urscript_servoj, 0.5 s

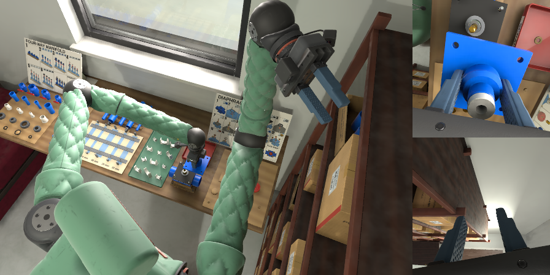R joints 86 -10 -2 106 40 89 73, 423 -305 1091, -63 -76 -13, 4 -19 98, 40. L joints 87 37 -110 115 -103 71 -5, 648 87 211, 1 0 -100, 100 8 1, 49. Torso joints 845. Base. Camera 46 -250 1482, 49 23 -84, 44 -90 1
servoj([1.5037, -0.1698, -0.0364, 1.8485, 0.6952, 1.5613, 1.2692]) # right
rq_move(161) # right
servoj([1.5213, 0.6539, -1.9189, 2.0148, -1.7935, 1.2431, -0.0832]) # left
rq_move(141) # left
set_torso([0.845])
set_base([0.000, 0.000, 0.0000])

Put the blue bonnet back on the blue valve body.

servoj([1.5026, -0.1675, -0.0330, 1.8467, 0.6982, 1.5625, 1.2717]) # right
servoj([1.5311, 0.7707, -1.9392, 2.1050, -1.8145, 1.2493, -0.1086]) # left
rq_move(163) # left
set_base([0.000, 0.000, 0.0003])
